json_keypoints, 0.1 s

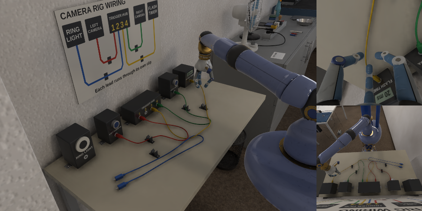R 618 -333 831, 2 7 -100, 96 27 4, 31, tips 0 -23 147, 21 12 146, -21 12 147. Base. Camera 72 730 1456, 53 -66 -54, -80 -60 -5
{"arm": {"points": [616.1, -341.2, 951.0, 593.7, -340.0, 830.3, 643.2, -326.0, 832.2], "thumb": [0.0, -23.3, 146.6], "index": [20.9, 12.0, 146.5], "middle": [-20.5, 11.9, 146.6]}, "base": [0.0, 0.0, 0.000]}

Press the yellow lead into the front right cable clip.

{"arm": {"points": [617.7, -329.6, 946.4, 595.7, -341.5, 826.3, 638.9, -314.1, 826.6], "index": [20.8, 11.9, 146.3], "middle": [-20.5, 11.8, 146.7]}, "base": [0.2, 0.0, 0.000]}
